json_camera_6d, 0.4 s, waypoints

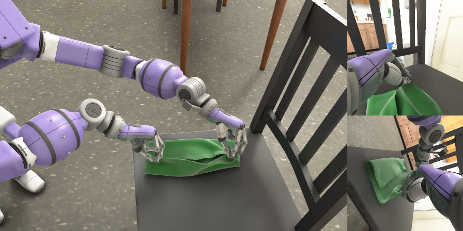R -58 124 856, 37 89 29, 88 -43 21, 0, tips 15 45 122, 24 58 126, 5 51 123, -10 43 56. L 173 110 863, 13 99 10, -95 10 29, 0, tips 15 -38 125, 22 -45 124, 7 -52 126, -10 -43 56. Camera 1221, 2 -71 -70
{"right": {"position": [-0.058, 0.124, 0.856], "rotation": [-0.308, -0.176, 0.935, 0.878, -0.431, 0.208], "gripper": 0.000, "thumb": [0.015, 0.045, 0.122], "index": [0.024, 0.058, 0.126], "middle": [0.005, 0.051, 0.123], "ring": [-0.010, 0.043, 0.056]}, "left": {"position": [0.173, 0.110, 0.863], "rotation": [-0.277, 0.136, -0.951, -0.951, 0.099, 0.291], "gripper": 0.000, "thumb": [0.015, -0.038, 0.125], "index": [0.022, -0.045, 0.124], "middle": [0.007, -0.052, 0.126], "ring": [-0.010, -0.043, 0.056]}}

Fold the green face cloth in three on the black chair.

{"right": {"position": [-0.061, 0.096, 0.910], "rotation": [-0.318, -0.078, 0.945, 0.840, -0.484, 0.243], "gripper": 0.000, "thumb": [0.017, 0.056, 0.117], "index": [0.021, 0.047, 0.122], "middle": [0.005, 0.049, 0.122], "ring": [-0.010, 0.042, 0.056]}, "left": {"position": [0.183, 0.084, 0.922], "rotation": [-0.345, 0.070, -0.936, -0.930, 0.111, 0.351], "gripper": 0.000, "thumb": [0.016, -0.053, 0.120], "index": [0.022, -0.041, 0.122], "middle": [0.005, -0.044, 0.122], "ring": [-0.010, -0.043, 0.056]}}
